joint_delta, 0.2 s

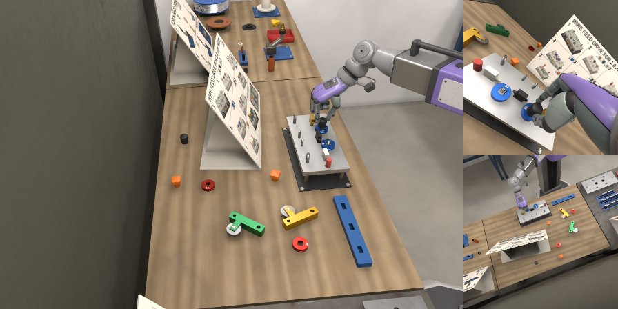R joints 65 86 87 33 -67 -65, 404 -512 116, 0 0 -100, 99 -14 0, 6, tips 9 28 123, 19 62 123, 6 35 80, -9 31 74, -18 32 64. Torso joints 708. Base. Camera 843 373 834, -12 -74 -67, -98 21 -5

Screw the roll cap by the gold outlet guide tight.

R500500500499500501494t507506498i498497499m500500500r500500500l500500500 B500500500
